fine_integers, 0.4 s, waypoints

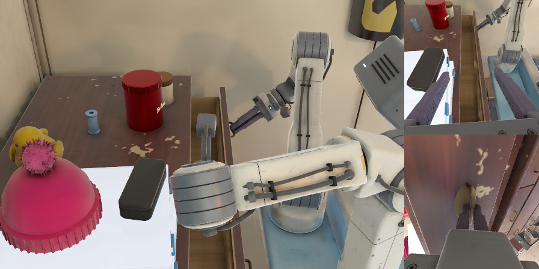R 411 -541 1322, 82 26 -51, -53 -1 -85, 7. L 507 78 1637, -6 -82 -57, -99 0 10, 80. Camera 529 667 2120, -1 -83 -56, -100 1 0
41128,-54118,132155,-16540,14209,-6537,684,50736,7839,163729,16583,-15692,7597,8000

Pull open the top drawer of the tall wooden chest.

35732,-54188,132145,-16514,14317,-6498,0,50691,7842,163752,16589,-15693,7606,8000
